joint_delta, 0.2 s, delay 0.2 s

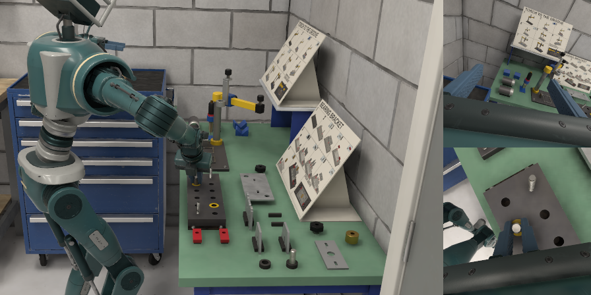R joints 66 94 -102 132 -115 34 0, 319 -301 44, 35 34 -88, 69 -72 0, 14. L joints -2 36 56 126 -85 77 -19, 386 400 358, 87 -48 -12, -47 -88 8, 110. Torso joints 419. Base. Camera -507 -1571 750, 55 75 -36, 82 -58 4

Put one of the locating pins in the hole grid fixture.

R500501500501500501500526
